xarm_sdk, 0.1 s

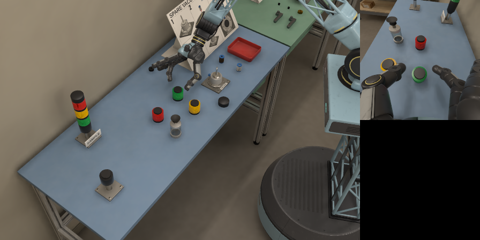R 768 -27 101, 32 70 -64, 92 -39 2, 67, tips 0 -48 176, 30 125 157, 0 42 178, -30 125 157. Camera 500 1295 1441, 13 -63 -77, -98 -19 0
arm.set_servo_cartesian([767.8, -27.3, 101.2, 177.8, -50.2, 68.6])
arm.set_gripper_position(372)
arm.move_thumb(0.0, -48.1, 175.8)
arm.move_index(30.3, 125.0, 156.7)
arm.move_middle(0.0, 41.8, 177.7)
arm.move_ring(-30.3, 125.0, 156.7)

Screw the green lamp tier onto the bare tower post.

arm.set_servo_cartesian([768.6, -28.2, 88.0, 177.8, -50.2, 68.7])
arm.set_gripper_position(385)
arm.move_thumb(0.0, -47.9, 175.8)
arm.move_index(30.3, 124.7, 157.5)
arm.move_middle(0.0, 44.8, 177.9)
arm.move_ring(-30.3, 124.7, 157.5)
